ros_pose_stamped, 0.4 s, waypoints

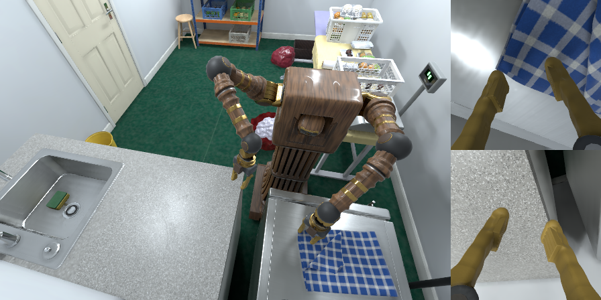R 469 -283 1043, 21 -15 -97, 57 82 0, 40. L 575 28 888, 11 -7 -99, 57 82 0, 44. Camera 876 -213 1796, -58 -17 -79, -23 97 -4
right_pose: {position: {x: 0.4687, y: -0.2832, z: 1.0430}, orientation: {x: 0.297, y: 0.946, z: -0.041, w: 0.125}}
right_gripper: {position: 0.0397}
left_pose: {position: {x: 0.5747, y: 0.0281, z: 0.8885}, orientation: {x: 0.297, y: 0.953, z: -0.017, w: 0.061}}
left_gripper: {position: 0.0441}

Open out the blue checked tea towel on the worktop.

right_pose: {position: {x: 0.4688, y: -0.2832, z: 1.0431}, orientation: {x: 0.294, y: 0.947, z: -0.040, w: 0.124}}
left_pose: {position: {x: 0.5770, y: 0.0312, z: 0.8704}, orientation: {x: 0.297, y: 0.953, z: -0.016, w: 0.060}}
